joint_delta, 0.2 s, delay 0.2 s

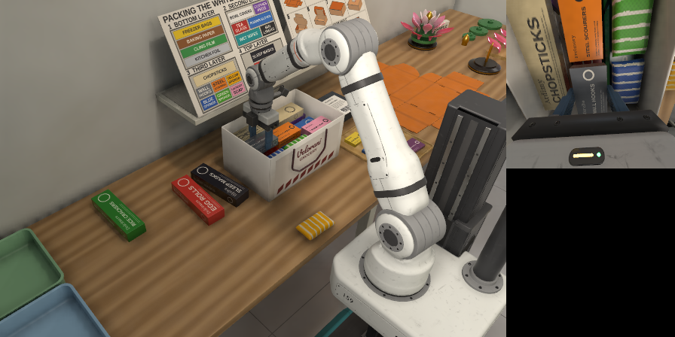R joints 99 34 96 0 50 82, -24 -553 150, 0 1 -100, 1 100 1, 58. Torso joints 481. Base. Camera 741 243 986, -51 -56 -65, -73 68 0

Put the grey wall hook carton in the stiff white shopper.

R500520505500474500492 B500500500
